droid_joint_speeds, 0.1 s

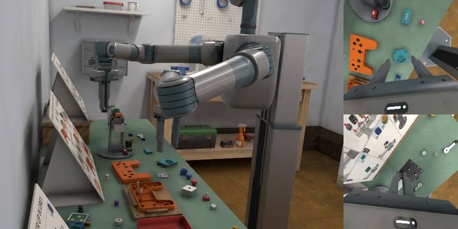R joints 84 30 -82 92 85 -96 108, 651 -149 150, 0 -1 -100, -74 -68 1, 12. L joints 75 46 -90 143 75 -92 -129, 373 187 72, 0 0 -100, -71 -70 0, 74. Torso joints 679. Base. Camera 478 1505 503, -8 -97 -22, -100 7 6

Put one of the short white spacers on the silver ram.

[0.00, -0.01, 0.00, -0.01, 0.01, -0.01, -0.01, 0.82, 0.00, 0.00, 0.00, 0.01, 0.00, 0.00, 0.00, 0.42, 0.001, 0.000, 0.000, 0.00]
